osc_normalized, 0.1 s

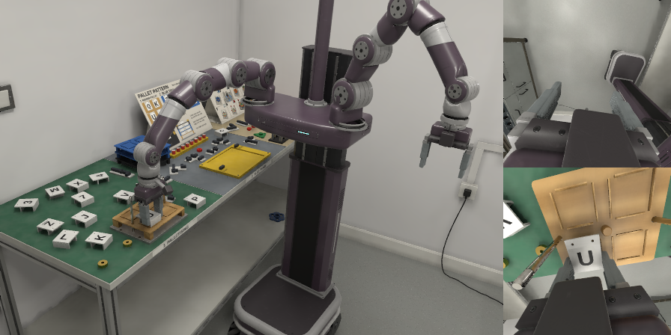R 588 -219 62, -1 0 -100, -99 -12 1, 52. L 174 529 323, 0 0 -100, 0 -100 0, 94. Base. Camera 1376 717 817, -74 -52 -43, -59 81 4

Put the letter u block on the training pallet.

[0.000, 0.000, 0.000, -0.004, -0.005, 0.000, -0.43, 0.000, 0.000, 0.000, 0.000, 0.000, 0.000, -1.00, 0.000, 0.000, 0.000]
